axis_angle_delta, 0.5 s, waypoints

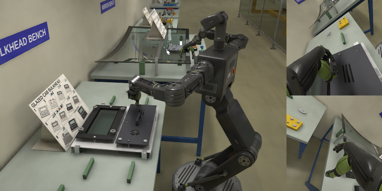R 379 -397 198, 0 0 -100, 98 18 0, 81, tips 15 -1 125, 24 94 126, 7 95 125, -10 40 66, -21 40 59. L 376 343 104, 3 -3 -100, -62 78 -4, 6, tips 17 -31 106, 18 -59 108, 6 -44 65, -10 -42 58, -21 -41 53. Base. Camera -417 1529 846, 48 -76 -43, -85 -53 -1

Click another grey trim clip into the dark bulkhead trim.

right position: 0.0 0.0 0.0; gripper: 8.1; thumb: 0.0 -0.1 0.0; middle: 0.0 0.0 0.0; ring: 0.0 0.0 0.0; little: 0.0 0.0 0.0
left position: -2.9 13.1 -0.3; rotation: 0.02 0.03 1.00 14.7; gripper: 0.3; thumb: 0.0 -0.1 -0.1; index: 0.1 0.3 -0.2; middle: 0.0 0.1 0.1; ring: 0.0 0.0 0.1; little: 0.0 0.0 0.0
base: 0.0 0.0 0.0
